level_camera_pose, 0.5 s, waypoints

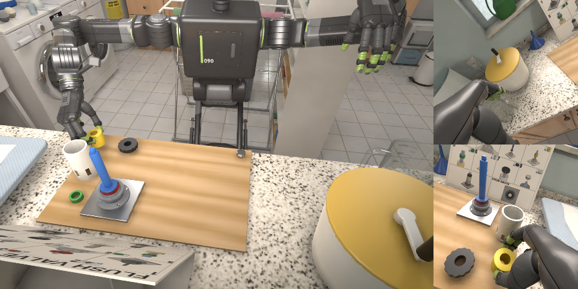R -353 489 558, 37 93 -8, -21 0 -98, 35, tips 15 21 124, 24 71 125, 6 72 125, -10 40 60, -21 39 55. L 325 248 573, 0 100 0, 3 0 100, 96, tips 15 12 123, 21 -106 124, 4 -106 125, -13 -107 122, -28 -104 102. Camera 555, 1 68 73, 100 -1 0
R412622390537593492479500402035t500500500i500500500m500500500r500500500l500500500 L581562393500600500503500600096t500500500i500500500m500500500r500500500l500500500

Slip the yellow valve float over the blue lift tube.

R417596380537593492479500402020t501518496i499493498m500490497r500501496l500501497
